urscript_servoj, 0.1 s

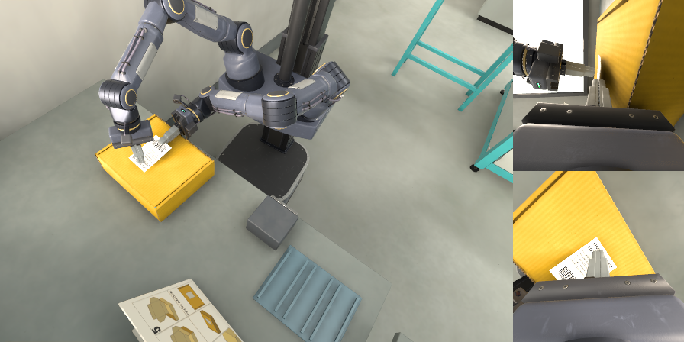R joints 2 50 12 59 -21 65 -39, 646 -168 117, 15 19 -97, 77 -63 0, 0. L joints -15 77 41 98 23 -85 -151, 552 -159 110, 97 -17 -17, -17 4 -98, 0. Torso joints 437. Base. Camera 960 334 927, -50 -19 -84, -51 85 11
servoj([0.0378, 0.8667, 0.2175, 1.0343, -0.3735, 1.1395, -0.6802]) # right
rq_move(255) # right
servoj([-0.2636, 1.3519, 0.7107, 1.7147, 0.4068, -1.4825, -2.6320]) # left
rq_move(255) # left
set_torso([0.437])
set_base([0.000, 0.000, 0.0000])

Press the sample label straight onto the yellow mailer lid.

servoj([0.0450, 0.8762, 0.2149, 1.0488, -0.3752, 1.1138, -0.6816]) # right
servoj([-0.2625, 1.3523, 0.7090, 1.7162, 0.4068, -1.4813, -2.6306]) # left
rq_move(254) # left
set_base([0.000, 0.000, -0.0003])
